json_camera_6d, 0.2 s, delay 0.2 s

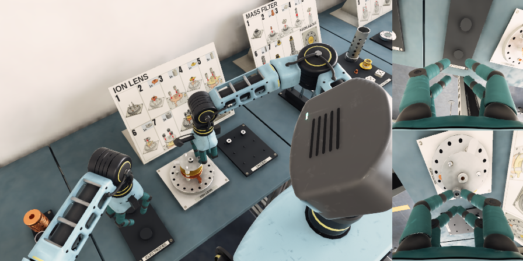R 26 80 940, 4 63 77, -40 -70 59, 10, tips 18 -14 130, 19 12 130, -19 4 131, -19 -6 131. L -169 214 775, 4 64 77, 67 -59 45, 25, tips 19 21 131, 19 -21 131, -19 -20 131, -19 20 131. Base. Camera 892, -4 -63 -77
{"right": {"position": [0.026, 0.080, 0.940], "rotation": [-0.917, 0.332, -0.222, -0.398, -0.699, 0.594], "gripper": 0.010, "thumb": [0.018, -0.014, 0.130], "index": [0.019, 0.012, 0.130], "middle": [-0.019, 0.004, 0.131], "ring": [-0.019, -0.006, 0.131]}, "left": {"position": [-0.169, 0.214, 0.775], "rotation": [-0.740, -0.502, 0.448, 0.672, -0.587, 0.452], "gripper": 0.025, "thumb": [0.019, 0.021, 0.131], "index": [0.019, -0.021, 0.131], "middle": [-0.019, -0.020, 0.131], "ring": [-0.019, 0.020, 0.131]}, "base": [0.000, 0.000, 0.000]}

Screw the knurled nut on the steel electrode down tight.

{"right": {"position": [0.026, 0.081, 0.939], "rotation": [-0.933, 0.300, -0.199, -0.357, -0.709, 0.607], "gripper": 0.000, "thumb": [0.018, 0.010, 0.117], "index": [0.018, -0.024, 0.105], "middle": [-0.019, -0.033, 0.102], "ring": [-0.019, 0.030, 0.103]}, "left": {"position": [-0.169, 0.215, 0.775], "rotation": [-0.740, -0.502, 0.447, 0.672, -0.587, 0.452], "gripper": 0.025, "thumb": [0.019, 0.021, 0.131], "index": [0.019, -0.021, 0.131], "middle": [-0.019, -0.021, 0.131], "ring": [-0.019, 0.020, 0.131]}, "base": [0.000, 0.000, 0.000]}
